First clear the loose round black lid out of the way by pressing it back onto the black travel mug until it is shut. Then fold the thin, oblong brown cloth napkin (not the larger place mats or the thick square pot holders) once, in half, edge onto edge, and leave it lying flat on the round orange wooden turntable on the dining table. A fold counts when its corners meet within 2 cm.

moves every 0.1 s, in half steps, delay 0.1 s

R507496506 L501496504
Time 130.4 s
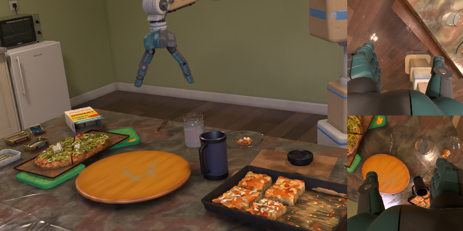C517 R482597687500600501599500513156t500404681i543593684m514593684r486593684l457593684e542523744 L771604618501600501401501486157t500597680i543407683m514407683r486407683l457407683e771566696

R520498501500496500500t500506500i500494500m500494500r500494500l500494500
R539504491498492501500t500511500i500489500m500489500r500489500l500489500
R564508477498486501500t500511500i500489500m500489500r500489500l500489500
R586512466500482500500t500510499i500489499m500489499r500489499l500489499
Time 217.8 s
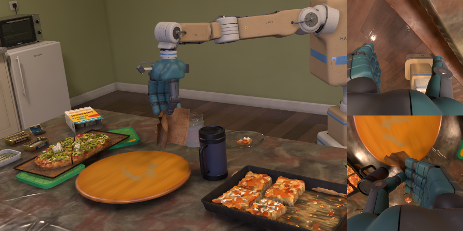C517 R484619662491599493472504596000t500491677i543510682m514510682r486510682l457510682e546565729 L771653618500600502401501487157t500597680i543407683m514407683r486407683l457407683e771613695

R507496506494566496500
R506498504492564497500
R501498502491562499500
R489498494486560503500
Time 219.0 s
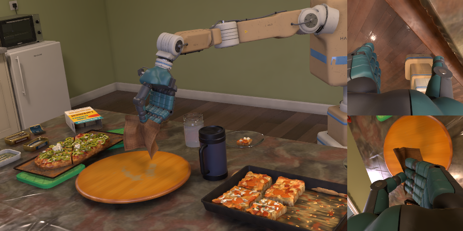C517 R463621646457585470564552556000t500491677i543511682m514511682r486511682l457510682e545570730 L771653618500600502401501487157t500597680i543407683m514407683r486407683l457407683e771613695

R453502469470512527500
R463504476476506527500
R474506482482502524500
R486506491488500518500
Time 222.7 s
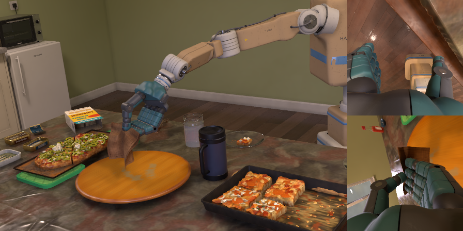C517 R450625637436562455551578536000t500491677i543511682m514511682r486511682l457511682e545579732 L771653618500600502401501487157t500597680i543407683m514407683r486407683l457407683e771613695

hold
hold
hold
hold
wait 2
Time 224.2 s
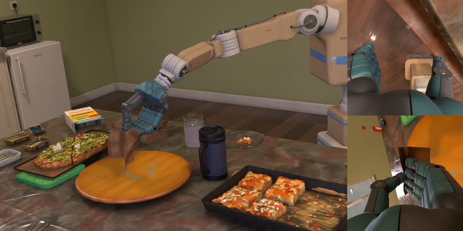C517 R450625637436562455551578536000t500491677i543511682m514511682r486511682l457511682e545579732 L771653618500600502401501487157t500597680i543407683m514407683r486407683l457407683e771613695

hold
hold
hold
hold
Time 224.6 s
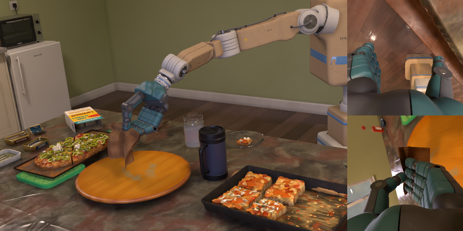C517 R450625637436562455551578536000t500491677i543511682m514511682r486511682l457511682e545579732 L771653618500600502401501487157t500597680i543407683m514407683r486407683l457407683e771613695

hold
hold
hold
hold
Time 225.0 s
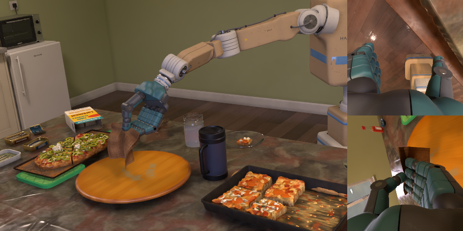C517 R450625637436562455551578536000t500491677i543511682m514511682r486511682l457511682e545579732 L771653618500600502401501487157t500597680i543407683m514407683r486407683l457407683e771613695

hold
hold
hold
hold
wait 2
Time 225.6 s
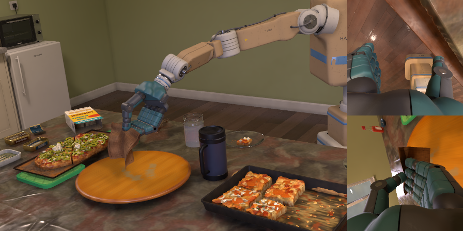C517 R450625637436562455551578536000t500491677i543511682m514511682r486511682l457511682e545579732 L771653618500600502401501487157t500597680i543407683m514407683r486407683l457407683e771613695

hold
hold
hold
hold
hold
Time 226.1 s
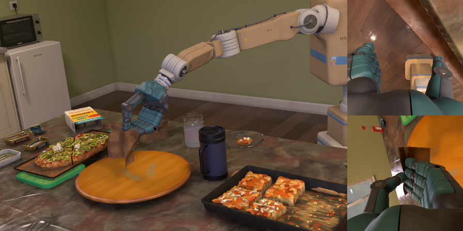C517 R450625637436562455551578536000t500491677i543511682m514511682r486511682l457511682e545579732 L771653618500600502401501487157t500597680i543407683m514407683r486407683l457407683e771613695

hold
hold
hold
hold
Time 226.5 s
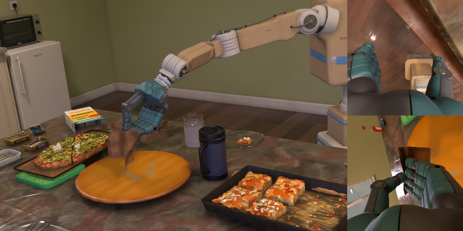C517 R450625637436562455551578536000t500491677i543511682m514511682r486511682l457511682e545579732 L771653618500600502401501487157t500597680i543407683m514407683r486407683l457407683e771613695

hold
hold
hold
hold
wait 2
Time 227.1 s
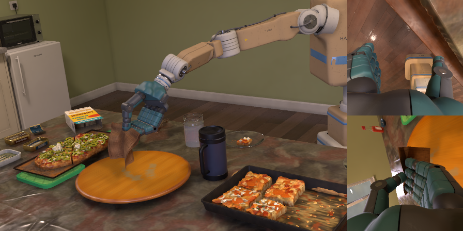C517 R450625637436562455551578536000t500491677i543511682m514511682r486511682l457511682e545579732 L771653618500600502401501487157t500597680i543407683m514407683r486407683l457407683e771613695

hold
hold
R499506503498502501500
R495518498
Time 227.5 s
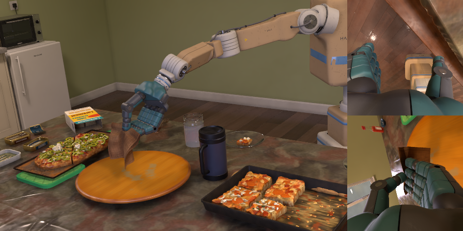C517 R450626637435562456551579535000t500491677i543511682m514511682r486511682l457511682e546580731 L771653618500600502401501487157t500597680i543407683m514407683r486407683l457407683e771613695

R499526496
R503524503
R513516512500502500500
R523510521
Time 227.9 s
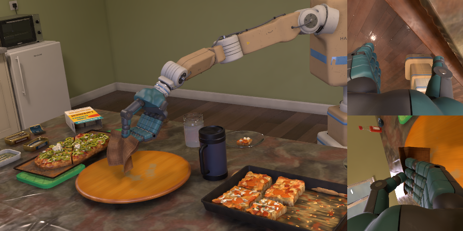C517 R450632636435562456552578535000t500491677i543511682m514511682r486511682l457511682e547584729 L771653618501600502401501487157t500597680i543407683m514407683r486407683l457407683e771613695

R529502525
R530500527
R529500525
R530502522
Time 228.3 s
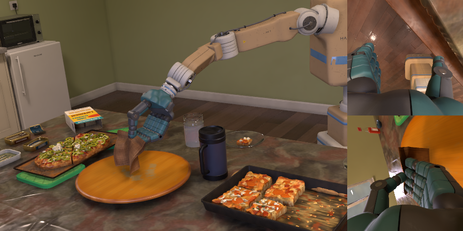C517 R456634641435562456551579534000t500491677i543511682m514511682r486511682l457511682e544580739 L771653618500600502401501486157t500597680i543407683m514407683r486407683l457407683e772613695

R530502522
R529504523
R527508524
R528510521
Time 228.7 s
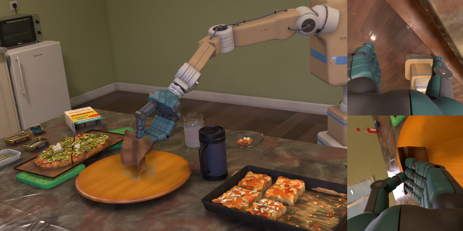C517 R461636644435562456551579534000t500491677i543511682m514511682r486511682l457511682e542575746 L771653618500600502401501487157t500597680i543407683m514407683r486407683l457407683e771613695

R528510521
R526510522
R526512522
R526514522
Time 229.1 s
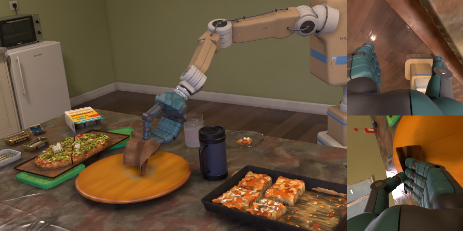C517 R467640648435562456552578534000t500491677i543511682m514511682r486511682l457511682e542570749 L771653618500600502401501487157t500597680i543407683m514407683r486407683l457407683e771613695

R523514521
R523514519
R523514519
R522514517
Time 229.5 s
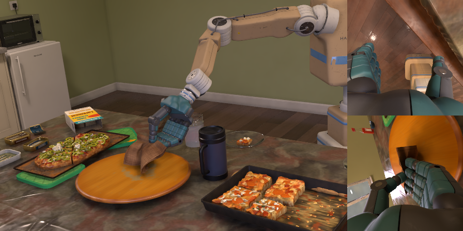C517 R471645651435562456552578535000t500491677i543511682m514511682r486511682l457511682e542569752 L771653618500600502401501487157t500597680i543407683m514407683r486407683l457407683e771613695

R513506512
hold
hold
hold
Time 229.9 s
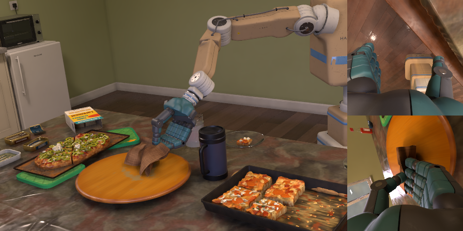C517 R473646652435562456552578535000t500491677i543511682m514511682r486511682l457511682e542569752 L771653618500600502401501487157t500597680i543407683m514407683r486407683l457407683e771613695

hold
R502492506
hold
R501492504
hold
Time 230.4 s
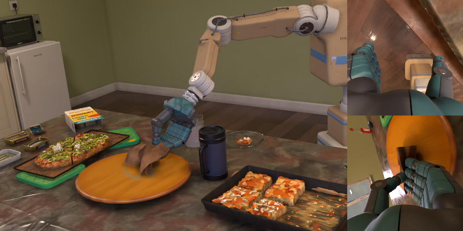C517 R473646652435562456552578535000t500491677i543511682m514511682r486511682l457511682e542569752 L771653618500600502401501487157t500597680i543407683m514407683r486407683l457407683e771613695

hold
hold
hold
hold
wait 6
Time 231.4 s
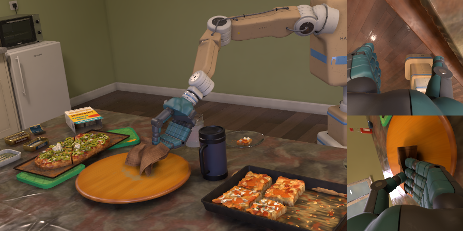C517 R473646652435562456552578535000t500491677i543511682m514511682r486511682l457511682e542569752 L771653618500600502401501487157t500597680i543407683m514407683r486407683l457407683e771613695

hold
hold
hold
hold
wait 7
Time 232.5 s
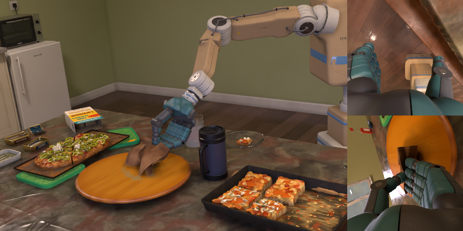C517 R473646652435562456552578535000t500491677i543511682m514511682r486511682l457511682e542569752 L771653618500600502401501487157t500597680i543407683m514407683r486407683l457407683e771613695

hold
hold
hold
hold
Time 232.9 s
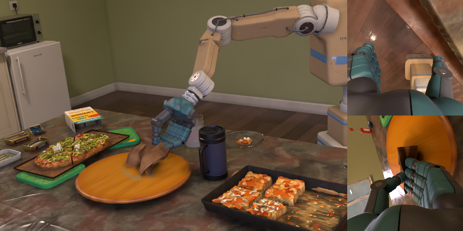C517 R473646652435562456552578535000t500491677i543511682m514511682r486511682l457511682e542569752 L771653618500600502401501487157t500597680i543407683m514407683r486407683l457407683e771613695

hold
hold
hold
hold
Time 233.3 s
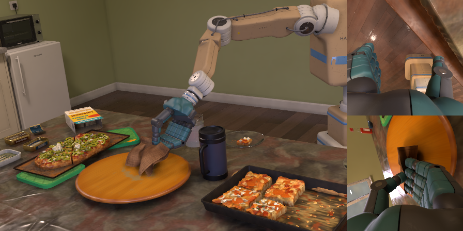C517 R473646652435562456552578535000t500491677i543511682m514511682r486511682l457511682e542569752 L771653618500600502401501487157t500597680i543407683m514407683r486407683l457407683e771613695

hold
hold
hold
hold
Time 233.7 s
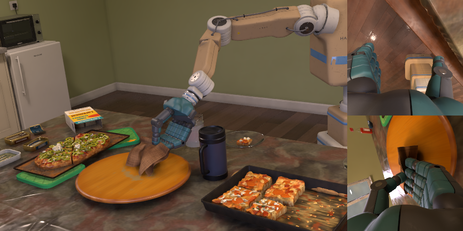C517 R473646652435562456552578535000t500491677i543511682m514511682r486511682l457511682e542569752 L771653618500600502401501487157t500597680i543407683m514407683r486407683l457407683e771613695

hold
hold
hold
hold
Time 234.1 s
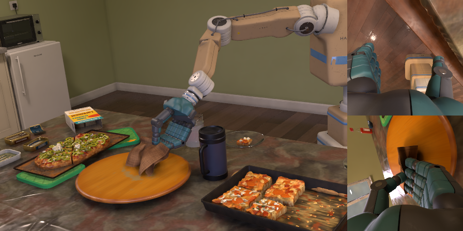C517 R473646652435562456552578535000t500491677i543511682m514511682r486511682l457511682e542569752 L771653618500600502401501487157t500597680i543407683m514407683r486407683l457407683e771613695

hold
hold
hold
hold
hold
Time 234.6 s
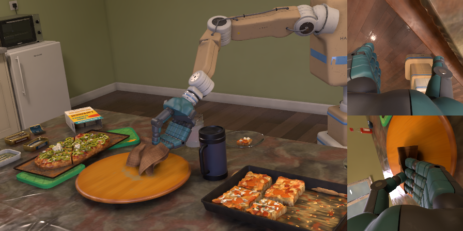C517 R473646652435562456552578535000t500491677i543511682m514511682r486511682l457511682e542569752 L771653618500600502401501487157t500597680i543407683m514407683r486407683l457407683e771613695

hold
hold
hold
hold
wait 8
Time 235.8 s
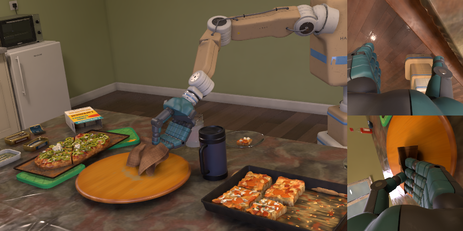C517 R473646652435562456552578535000t500491677i543511682m514511682r486511682l457511682e542569752 L771653618500600502401501487157t500597680i543407683m514407683r486407683l457407683e771613695

hold
hold
hold
hold
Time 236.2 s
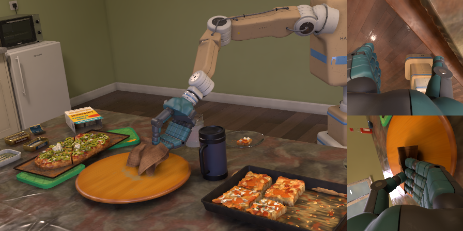C517 R473646652435562456552578535000t500491677i543511682m514511682r486511682l457511682e542569752 L771653618500600502401501487157t500597680i543407683m514407683r486407683l457407683e771613695

hold
hold
hold
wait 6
R509498512
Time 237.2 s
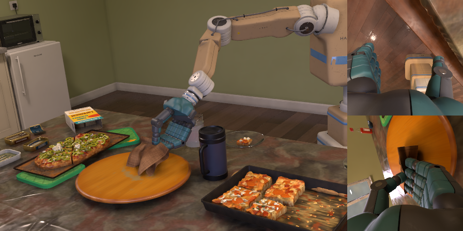C517 R473646652435562456552578535000t500491677i543511682m514511682r486511682l457511682e542569752 L771653618500600502401501487157t500597680i543407683m514407683r486407683l457407683e771613695

R516502518
R518504519500498500500
R517506517
R515508516501500497500
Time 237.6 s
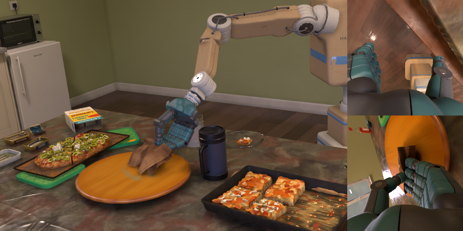C517 R476648654436562456551578535000t500491677i543511682m514511682r486511682l457511682e541566753 L771653618500600502401501487157t500597680i543407683m514407683r486407683l457407683e771613695

R517508515
R515508516503500497500
R514510514504500494500
R513510512504500494500
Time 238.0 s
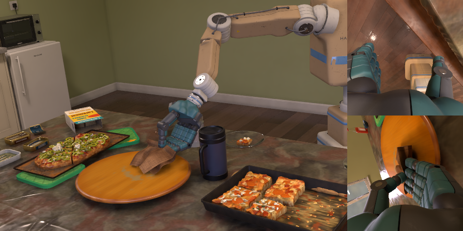C517 R478652656438565457554576537000t500491677i543511682m514511682r486511682l457511682e541566754 L771653618500600502401501487157t500597680i543407683m514407683r486407683l457407683e771613695

R513512510502500495500
R513512510502500495500
R513512512502500495500
R513510512503500497500
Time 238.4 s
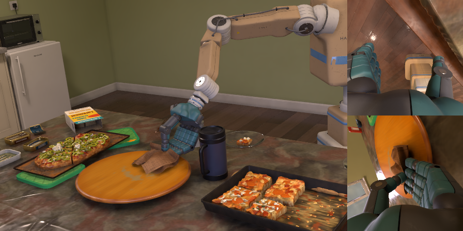C517 R481656658440569459557573538000t500491677i543511682m514511682r486511682l457511682e541569755 L771653618500600502401501487157t500597680i543407683m514407683r486407683l457407683e771613695

R513508512
R508502510
hold
R502494506
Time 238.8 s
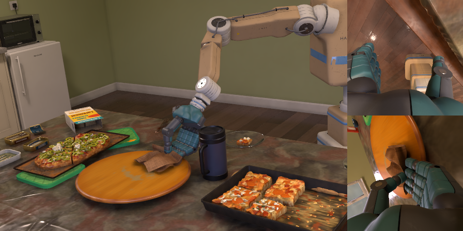C517 R482658659441569459557572539000t500491677i543511682m514511682r486511682l457511682e541570756 L771653618500600502401501487157t500597680i543407683m514407683r486407683l457407683e771613695

hold
hold
hold
hold
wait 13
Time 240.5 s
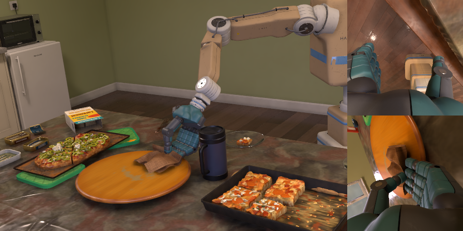C517 R482658659441569459557572539000t500491677i543511682m514511682r486511682l457511682e541570756 L771653618500600502401501487157t500597680i543407683m514407683r486407683l457407683e771613695

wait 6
R502492506t500511495i500494498m500494498r500494498l500494498
R502490506t500502499i500499499m500499499r500499499l500499499
R502488506t500490503i500506501m500506501r500506501l500506501
R501488504t500487504i500507501m500507501r500507501l500507501
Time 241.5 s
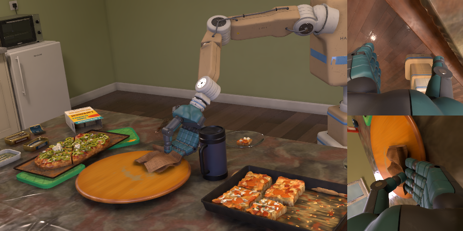C517 R482657659441569459557572539000t500491677i543512683m514512683r486512683l457512683e541569755 L771653618500600502401501487157t500597680i543407683m514407683r486407683l457407683e771613695

Rt500485504m500507501r500508501
R501490504t500491502r500504500
hold
Rt500499500
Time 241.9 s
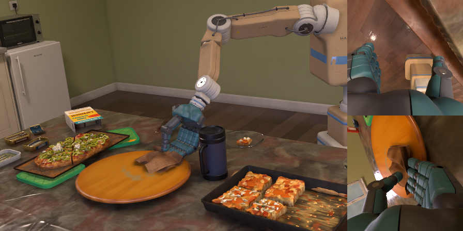C517 R482657659441569459557572539014t500479680i543518683m514518683r486518683l457518683e541568755 L771653618500600502401501487157t500597680i543407683m514407683r486407683l457407683e771613695

hold
hold
hold
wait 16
R508492510504500494500
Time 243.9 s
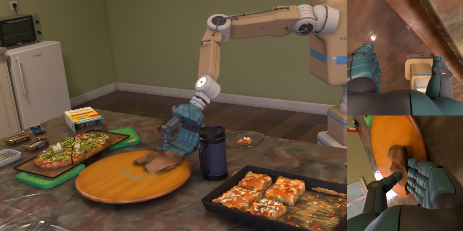C517 R482657659441569459557572539014t500479680i543518683m514518683r486518683l457518683e541568755 L771653618500600502401501487157t500597680i543407683m514407683r486407683l457407683e771613695

R516490513508500488500
R519488514509500486500
R517488515511500485500
R516488518511500485500
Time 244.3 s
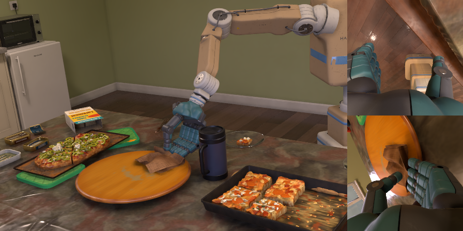C517 R485656661448578465564563544014t500479680i543518683m514518683r486518683l457518683e542560752 L771653618501600502401501487157t500597680i543407683m514407683r486407683l457407683e771613695

R514486514510500483500
R504472509515500479500
R494458500520498475500t500497500i500503500m500503500r500503500l500503500
R486452493523488478500t500491500i500509500m500509500r500509500l500509500
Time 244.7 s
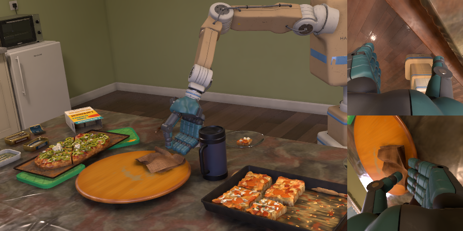C517 R486652661460588474572547550015t500478680i543519683m514519683r486519683l457519683e543557748 L771653618500600502401501487157t500597680i543407683m514407683r486407683l457407683e771613695

R482458488524476484500t500486500i500514500m500514500r500514500l500514500
R480468487520466496500t500482500i500517500m500517500r500517500l500517500
R477476485516458507500t500480500i500518500m500518500r500518500l500518500
R472476483512454515500t500479500i500519500m500519500r500519500l500519500
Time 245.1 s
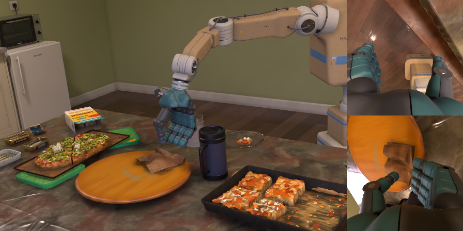C517 R480645658471593480559534573046t500464680i543536684m514536684r486536684l457536684e543570742 L771653618501600502401501487157t500597680i543407683m514407683r486407683l457407683e771613695

R472476483511454517500
R472478483512454519500
R474480482512454519500
R476484484513456521500
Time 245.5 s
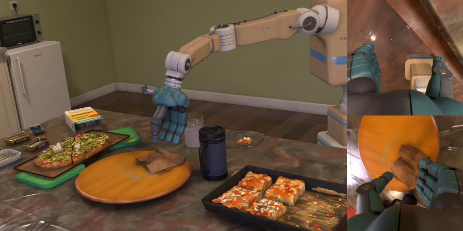C517 R474641653467592477525532591074t500449680i543549684m514549684r486549684l457549684e544575736 L771653618501600502401501486157t500597680i543407683m514407683r486407683l457407683e771613695

R480490487512458525500
R482494488511458528500
R480496488511458528500
R482498488511460528500
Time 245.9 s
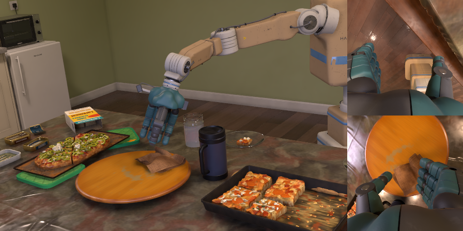C517 R468641649458587474489523597075t500448680i543549684m514549684r486549684l457549684e545578734 L771653618500600502401501487157t500597680i543407683m514407683r486407683l457407683e771613695

R482498488511460528500
R482498488511460528500
R483496490511460528500
R486496491510464524500
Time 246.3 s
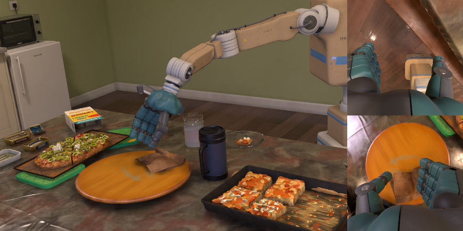C517 R464641645450580468456508589075t500448680i543549684m514549684r486549684l457549684e545581735 L771653618500600502401501487157t500597680i543407683m514407683r486407683l457407683e771613695

R489496494508472520500
R493496498503484514500
hold
hold
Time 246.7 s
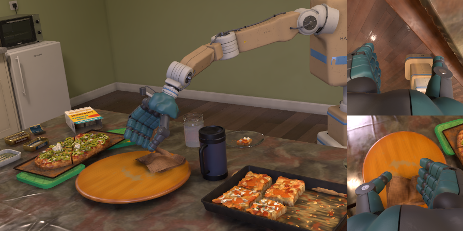C517 R461641643447576464443500582075t500448680i543549684m514549684r486549684l457549684e545582736 L771653618500600502401501487157t500597680i543407683m514407683r486407683l457407683e771613695

hold
R503500501506490504500t500501500i500499500m500499500r500499500l500499500
R500508500513480510500t500504500i500498500m500498500r500498500l500498500
R499512498513476512500t500502500
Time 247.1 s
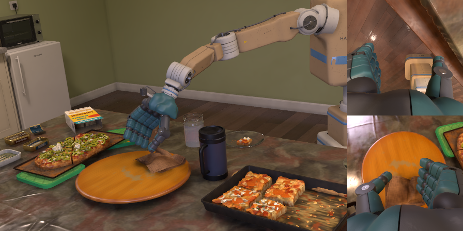C517 R461643643447576463438494578074t500449680i543549684m514549684r486549684l457549684e545583735 L771653618500600502401501486157t500597680i543407683m514407683r486407683l457407683e771613695

R500512500514476514500t500504500
R500510500516476513500t500501500
R500512500516476513500
R500518500511478511500t500499500
